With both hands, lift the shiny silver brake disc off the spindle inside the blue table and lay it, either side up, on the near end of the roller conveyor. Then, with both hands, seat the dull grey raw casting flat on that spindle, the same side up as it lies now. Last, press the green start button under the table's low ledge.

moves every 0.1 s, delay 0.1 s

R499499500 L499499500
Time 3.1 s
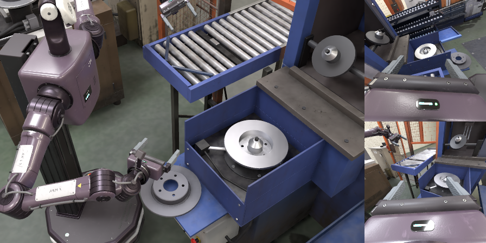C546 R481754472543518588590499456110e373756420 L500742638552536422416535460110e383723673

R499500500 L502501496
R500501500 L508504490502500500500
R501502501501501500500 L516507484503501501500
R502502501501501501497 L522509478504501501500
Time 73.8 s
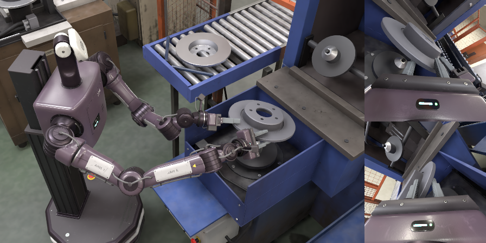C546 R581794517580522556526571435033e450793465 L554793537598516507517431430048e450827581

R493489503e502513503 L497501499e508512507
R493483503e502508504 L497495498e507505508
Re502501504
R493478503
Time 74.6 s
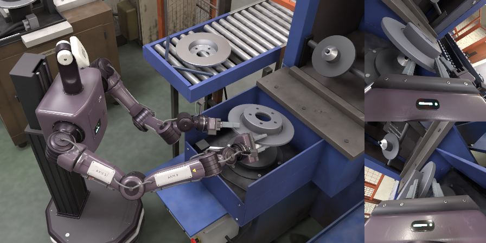C546 R581799517580522556526571435033e451800465 L554798537598516507517431430048e450833580

R493481503 L497493499
R493486503 L497498499
R493494503 L497505498
R493502503 L497512498
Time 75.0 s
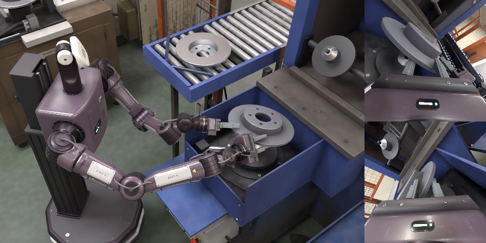C546 R581800517580521556526571435033e451800465 L554799537598516507516431430048e450834581

R494505503 L497515498
R493506503 L497515499
R493504503500497490500 L497513499
R493502503 L496511499516502496500
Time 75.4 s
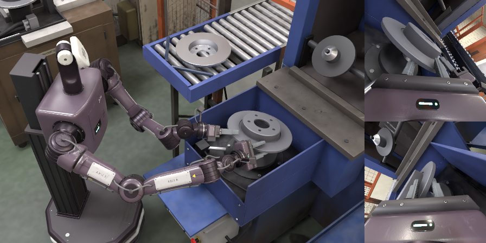C546 R581809517580522556526571435033e449805465 L554808537598516507517431430048e446838584

R493501503 L497510499
R494500503 L497509499
R494500503 L498508499
R494498503 L498507499
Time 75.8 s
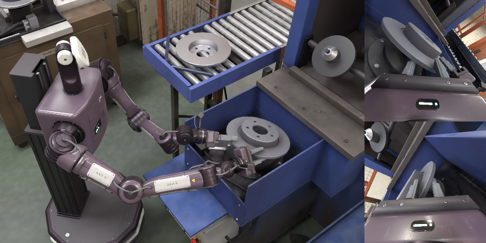C546 R580820517580522556526571435033e448808466 L553819537598517507517431430048e443841586

R494497503 L498506499
R494496504 L498505499
R494495504 L497504499
R494495503 L497504499
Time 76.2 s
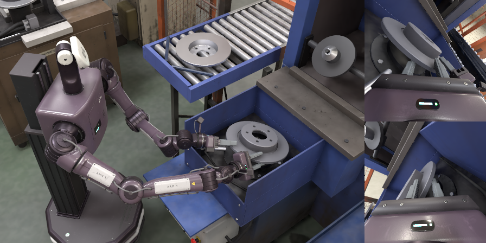C546 R580827517580522556526571435033e448810467 L553826537598517507517431430048e440842588

R494494503500498491500 L498503498514502497500
R494494502499499494500 L498502498510503500500
R494494503498499497500 L497502499506503504500
R494499502497499500500 L497506498502503508500
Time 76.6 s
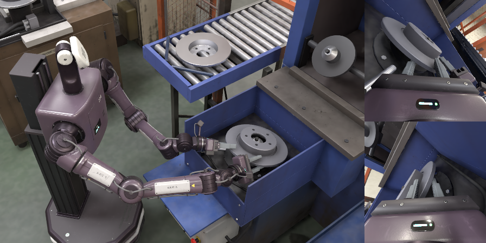C546 R580832517580523556525571434033e448811468 L553831537598517506517431430048e439843589

R494504502496500502509 L497512497499502512500
R494508502495501505500 L497516497497501515494
R496514502493502507514 L497518498496500515500
R496514503493503508500 L498517499496499516494
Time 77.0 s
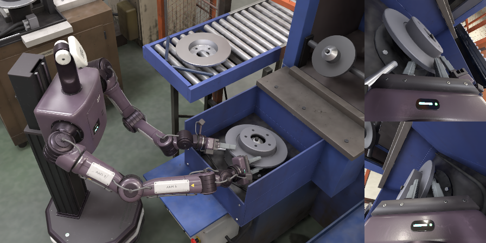C546 R579834517579526555521574436033e448810469 L552833537596527502522426436045e437844588

R497509501495504508489 L498513501496498515500
R497508501497504507500 L498510502496497514500
R497508501498504507496 L498510503496496514512
R498508500499504507500 L499510503496496514500
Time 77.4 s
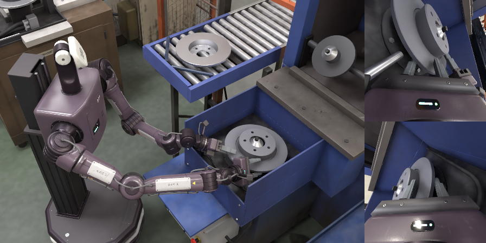C546 R579840517578537550509573433048e449809471 L552841535590544499537425445045e437843583

R499506500500503507500 L500510503497496513517
R500505499499502506506 L501511503499496511500e515488493
R500507498499502504500 L501511503501497509500
hold
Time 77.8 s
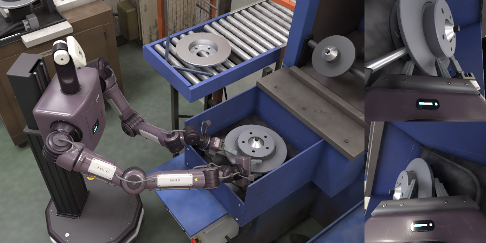C546 R580842516576544547499574433046e452805475 L552844536582557499550427453060e439840579

hold
L498500502
hold
hold
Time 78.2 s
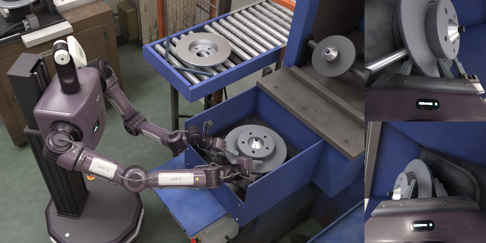C546 R581842516577544546498574433046e452804475 L553845536580560501553429453062e441839578

hold
hold
R498500500
hold
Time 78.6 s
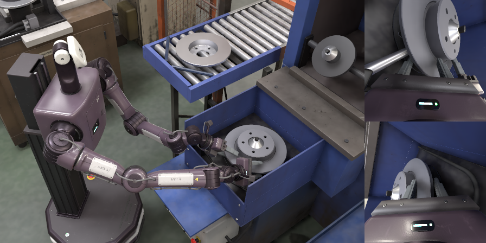C546 R581843516576545546497574433046e452805475 L552845536580560501554430453062e441839579

hold
hold
hold
L499498500
hold
L499498501
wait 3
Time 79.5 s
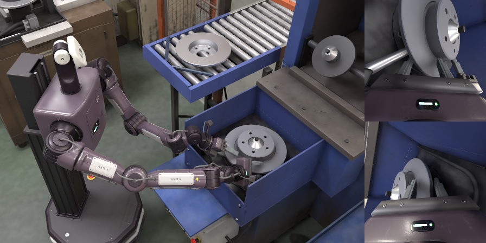C546 R581844516576545546497574432046e452804476 L552845536580560501554430453062e441839578

Le508499510
L499498500e516498523
L500498501e518496528
Le516495527
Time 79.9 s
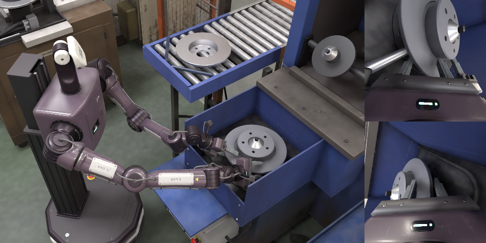C546 R581844516576545546497574432046e452804476 L552845536580560501554430453062e445839584

Le514494525
Le512493523
Le510493520
R497499500500500500503 L499499501500500500503e509493517
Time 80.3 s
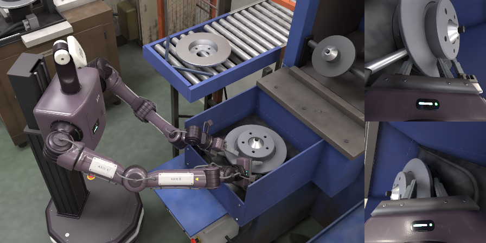C546 R581843516576545546497574432046e452804476 L553845536580560502554430453062e451836596

R496498499 L497498500e506495512
R495497498 L496496500e503497507
R493496497 L493495500e501499504
R490494496 L491493499
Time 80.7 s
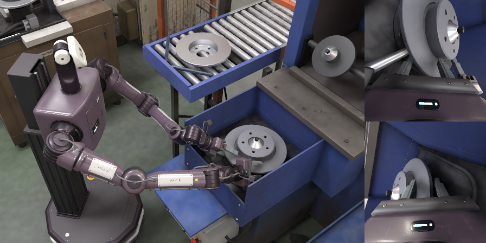C546 R580843515576545546497574432049e452805474 L551844536580560502554430453065e455833603

R488492494 L489491500
R486492493 L487489500
R485491493 L485488500
R484490492 L484487501
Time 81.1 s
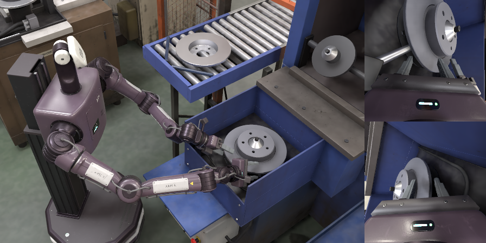C546 R575840512576545546497574432049e448810467 L546840536580560502554430453065e456832606

R482488491 L482486500
R480488490 L480484500
R482489490 L482486500
R486491492 L485489500
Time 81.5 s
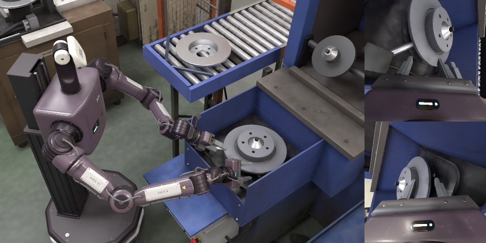C546 R567835508577545546497574432049e442814459 L538834536580560501554430453065e458829610

R491495496 L491493501
hold
hold
hold
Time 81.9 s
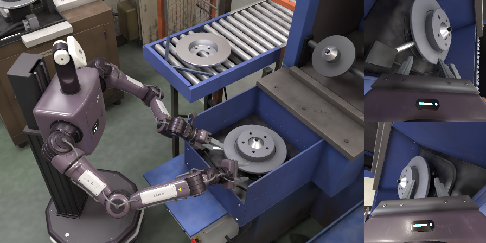C546 R564834506576545546497574432049e439815455 L536832536580560502554430453065e460827612

R497497499501499499503e500503503 L497498500503500501500
R493495497503499499495 L495496500506501501500
R488493493504498498500 L494495500509501501500
R483490488505497497488 L494495499512501501500
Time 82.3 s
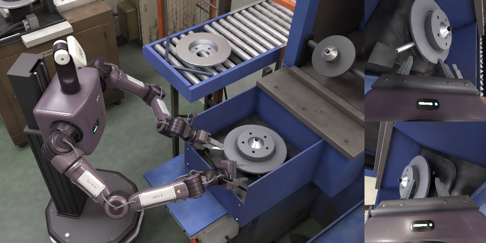C546 R563833505576544548498575434051e438816455 L535832536579561504554433450065e461825612

R475488483507497498500 L495494497515502502500
R468487477508497498483 L495493496517503502503
R462487473507497497500 L496492495517504501500
R458490471506497497496 L497493494517505501500
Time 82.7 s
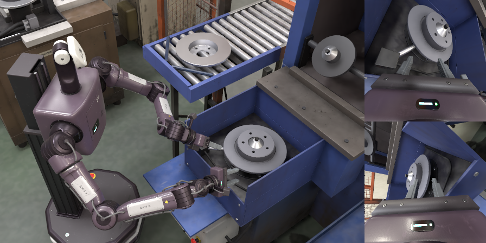C546 R551828495575535556504582443035e428820446 L533829535578560517553449432065e467818609

R457493471506497498500 L498493494516506501496
R456497473505497498496 L498492495515506501495
R455502475504497498500 L498491496515506501500
R454506476504498499496 L498490496514507500504
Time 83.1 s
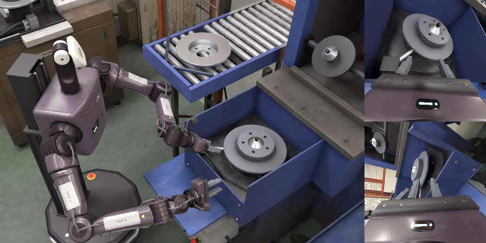C546 R532826482574528561509586450027e409822435 L532826532579556525547470417068e470813605

R454511478504498499500e453500489 L497490497513508500500
R454517482504498499495 L496488499513508500500
R456523486503499499500 L495487500512508500500
R458528489502499499496 L494486501512508500500
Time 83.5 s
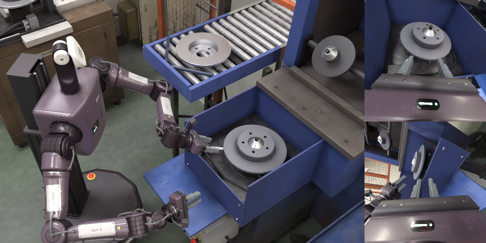C546 R512832473573523564511588455018e387821429 L531821530582551526537488408062e471810603

R460533493 L494485503511509500500
R463537498501499500497 L493484504510509500500
R466541502 L492484506509508500500e502495508
R470543505 L491484506508508500503
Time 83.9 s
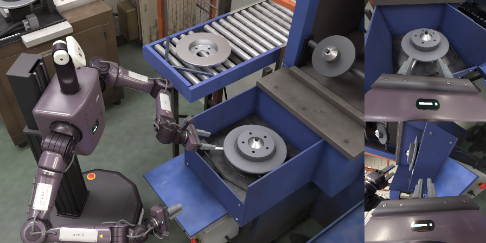C546 R496846470572522565512589456011e369819429 L528815531585547524525503403062e472809606

R473544509 L491485507507508500500
R476545511500500501496 L491485508506508500500
R479546514499501501500 L490484508506508500496
R481547515498501501495 L490485508506508500500
